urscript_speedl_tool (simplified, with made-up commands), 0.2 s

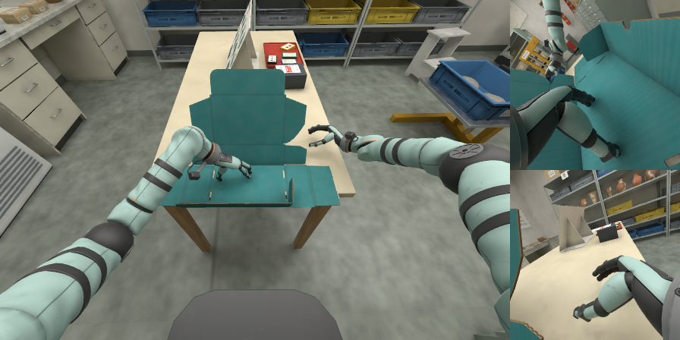R 211 512 528, -89 44 12, 13 0 99, 61, tips 13 3 105, 18 76 105, 4 76 105. L -70 540 367, 3 100 1, -99 3 -14, 81, tips 13 8 102, 18 -89 104, 3 -90 105. Base. Head 0 45. Camera 1333, 0 81 59, 100 0 0

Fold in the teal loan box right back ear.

right: speedl(in_tool([0.005, -0.094, 0.068, -0.23, 0.00, 0.11]), a=5)
right: rq_move(61)
right: set_thumb([0.000, 0.000, 0.000])
right: set_index([0.000, 0.000, 0.000])
right: set_middle([0.000, 0.000, 0.000])
left: speedl(in_tool([0.001, 0.000, 0.012, 0.00, 0.00, 0.00]), a=5)
left: rq_move(35)
left: set_thumb([0.000, 0.000, 0.000])
left: set_index([0.000, 0.000, 0.000])
left: set_middle([0.000, 0.000, 0.000])
set_base([0.000, 0.000, 0.00])
set_head([0.00, 0.00])
